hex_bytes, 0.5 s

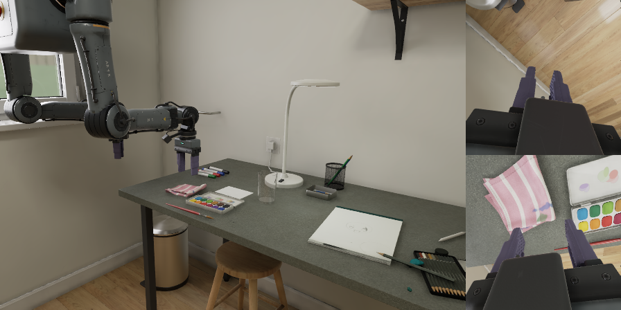R -167 349 1201, 0 100 -1, 78 0 -63, 60. L -513 355 1446, 0 100 0, -1 0 -100, 24. Base. Camera 1199, 0 23 97, 100 -1 0

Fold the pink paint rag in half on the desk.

9386978BB815812700C8E800800800800800800BE9800800800
